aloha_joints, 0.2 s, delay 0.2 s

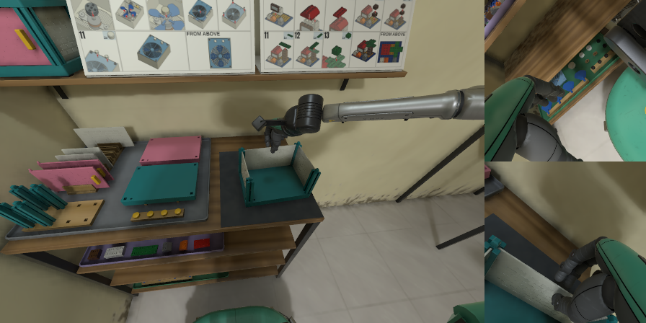R joints 123 49 -124 111 -124 50 -106, 572 -159 931, 10 0 -99, 99 9 10, 14, tips 15 32 124, 23 61 125, 6 62 125, -10 40 66, -21 39 60. L joints -48 8 -2 86 10 10 -9, 68 249 468, 4 6 -100, -99 10 -3, 96, tips 15 12 123, 21 -106 124, 4 -106 125, -13 -107 122, -28 -104 102. Torso joints 229. Base. Head -6 36. Camera 149 -9 1283, 71 -9 -70, -11 -99 2
[-0.844, 0.144, -0.026, 1.494, 0.175, 0.175, -0.149, 1.00, 0.015, 0.012, 0.123, 0.021, -0.106, 0.124, 0.004, -0.106, 0.125, -0.013, -0.107, 0.122, -0.028, -0.104, 0.102, 2.138, 0.850, -2.163, 1.934, -2.164, 0.865, -1.855, 0.15, 0.015, 0.032, 0.124, 0.023, 0.061, 0.125, 0.006, 0.062, 0.125, -0.010, 0.040, 0.066, -0.021, 0.039, 0.060, 0.229, 0.000, 0.000, 0.000, -0.106, 0.629]

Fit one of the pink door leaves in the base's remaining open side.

[-0.844, 0.145, -0.027, 1.493, 0.175, 0.175, -0.148, 1.00, 0.015, 0.012, 0.123, 0.021, -0.106, 0.124, 0.004, -0.106, 0.125, -0.013, -0.107, 0.122, -0.028, -0.104, 0.102, 2.195, 0.795, -2.100, 1.972, -2.084, 0.977, -1.814, 0.15, 0.015, 0.033, 0.124, 0.023, 0.061, 0.125, 0.006, 0.061, 0.125, -0.010, 0.040, 0.066, -0.021, 0.039, 0.059, 0.229, 0.000, 0.000, 0.000, -0.106, 0.628]
